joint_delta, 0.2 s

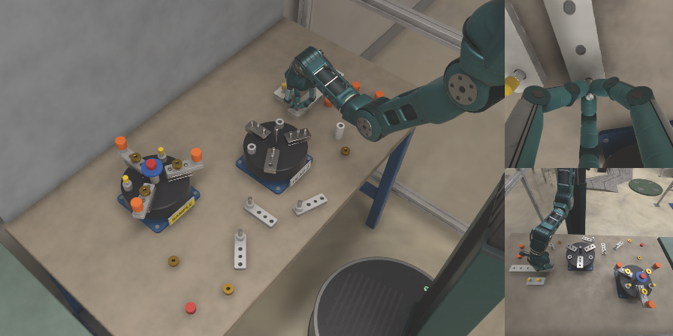R joints 26 28 68 -21 -62 -147, 530 -258 44, 0 0 -100, -57 82 0, 4, tips 0 -9 151, 9 5 152, -9 5 152. Torso joints 751. Camera 120 824 1221, 28 -53 -80, -88 -47 1

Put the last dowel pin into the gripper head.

R500499545509459481496t500514492i482489488m518489488
